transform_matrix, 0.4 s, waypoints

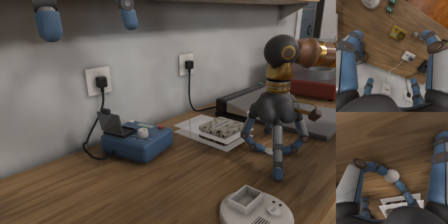R 600 -246 2, 0 0 -100, 85 53 0, 37, tips 0 -30 162, 137 0 165, 0 27 161, -138 0 165. L 671 285 368, 1 -3 -100, -95 32 -2, 195, tips 0 110 179, 110 0 179, 0 -110 179, -110 0 179. Camera 305 414 361, 70 -64 -32, -68 -73 -4
right matrix: -0.528 0.849 0.000 0.600 0.849 0.528 0.001 -0.246 0.001 0.001 -1.000 0.002; gripper: 0.037; thumb: 0.000 -0.030 0.162; index: 0.137 0.000 0.165; middle: 0.000 0.027 0.161; ring: -0.138 0.000 0.165
left matrix: -0.323 -0.946 0.013 0.671 -0.946 0.322 -0.032 0.285 0.026 -0.023 -0.999 0.368; gripper: 0.195; thumb: 0.000 0.110 0.179; index: 0.110 0.000 0.179; middle: 0.000 -0.110 0.179; ring: -0.110 0.000 0.179

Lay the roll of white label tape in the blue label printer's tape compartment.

right matrix: -0.528 0.849 0.001 0.600 0.849 0.528 0.001 -0.246 0.000 0.001 -1.000 0.027; gripper: 0.022; thumb: 0.000 -0.026 0.160; index: 0.132 0.000 0.169; middle: 0.000 0.022 0.160; ring: -0.131 0.000 0.170
left matrix: -0.323 -0.946 0.014 0.671 -0.946 0.322 -0.032 0.285 0.025 -0.023 -0.999 0.368
